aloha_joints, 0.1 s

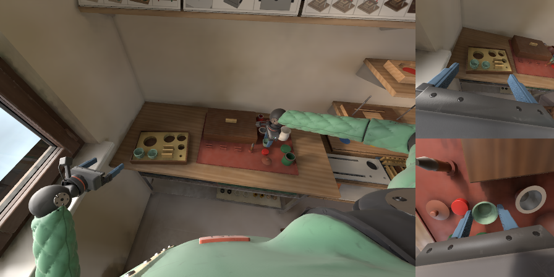R joints 41 66 -72 97 67 -65 -43, 643 -511 49, 0 0 -100, 97 -24 0, 55. L joints -20 12 15 141 43 -67 -23, 532 295 287, 78 -37 -50, -43 -90 0, 110. Torso joints 914. Base. Head -13 52. Camera 130 -21 866, 60 -14 -79, -22 -97 0
[-0.348, 0.208, 0.259, 2.456, 0.750, -1.167, -0.409, 1.00, 0.719, 1.156, -1.264, 1.693, 1.164, -1.136, -0.753, 0.50, 0.914, 0.000, 0.000, 0.000, -0.226, 0.909]

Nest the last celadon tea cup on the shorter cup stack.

[-0.348, 0.208, 0.259, 2.456, 0.751, -1.167, -0.409, 1.00, 0.721, 1.160, -1.262, 1.700, 1.166, -1.141, -0.750, 0.47, 0.914, 0.000, 0.000, 0.000, -0.224, 0.908]
